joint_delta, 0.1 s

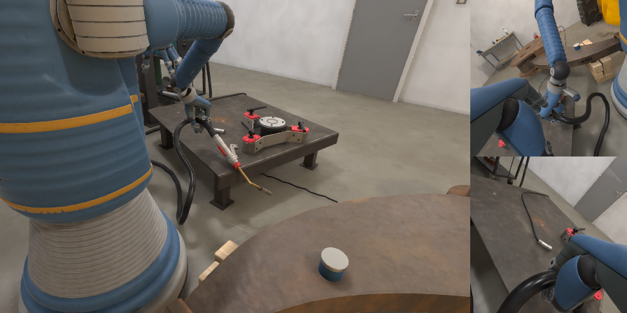R joints 92 -14 46 76 55 50 -76, 668 183 148, 1 -7 -100, 98 20 0, 0, tips 26 64 196, 41 78 199, 9 76 197, -18 69 89. L joints 144 29 -5 103 26 -42 -116, 590 373 426, 0 -1 -100, -29 96 0, 154, tips 26 17 196, 37 -167 198, 7 -168 200, -22 -169 194. Torso joints 19. Camera -245 -802 744, 68 53 -50, 63 -77 4

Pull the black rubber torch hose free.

R476495499472489482510500t504526490i496486494m500488493r500500501 L499499500499500499501500t500500500i500500500m500500500r500500500
